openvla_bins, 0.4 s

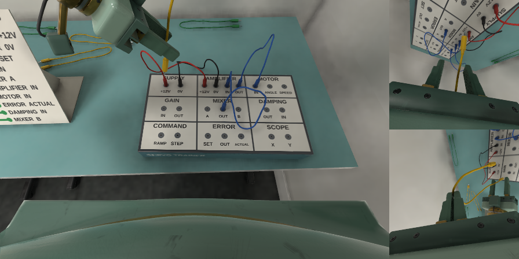R 36 -274 76, -8 -29 95, 3 96 29, 2. L -49 -153 305, 58 14 80, -33 -86 38, 40. Base. Head 0 66. Camera 502, 0 -40 -91

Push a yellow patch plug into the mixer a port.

118 133 122 132 126 121 0 129 128 129 128 128 128 92 128 128 128 128 128
